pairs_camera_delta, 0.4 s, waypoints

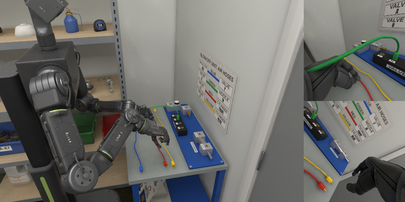R 52 194 913, 31 90 30, 94 -34 5, 13, tips 12 21 105, 13 57 105, 5 37 62, -8 34 55, -18 33 50. L 6 112 1250, 61 74 30, -18 49 -85, 0, tips 8 -41 100, 17 -35 103, 5 -37 57, -8 -35 51, -18 -34 46. Base. Camera 767, -3 -87 -50

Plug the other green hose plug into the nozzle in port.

R: position x=+0 y=+0 z=+0 grip=-1 thumb thumb_x=+0 thumb_y=+0 thumb_z=+0 index index_x=+0 index_y=+0 index_z=+0 middle middle_x=+0 middle_y=+0 middle_z=+0 little little_x=+0 little_y=+0 little_z=+0 | L: position x=-31 y=-9 z=-7 rotation rx=+1.5 ry=-3.0 rz=+5.2 thumb thumb_x=+3 thumb_y=+2 thumb_z=+1 index index_x=+1 index_y=-4 index_z=+2 middle middle_x=+0 middle_y=+0 middle_z=+0 ring ring_x=+0 ring_y=+0 ring_z=+0 little little_x=+0 little_y=+0 little_z=-1 | base forward=+0 left=+0 turn_left=+0.0
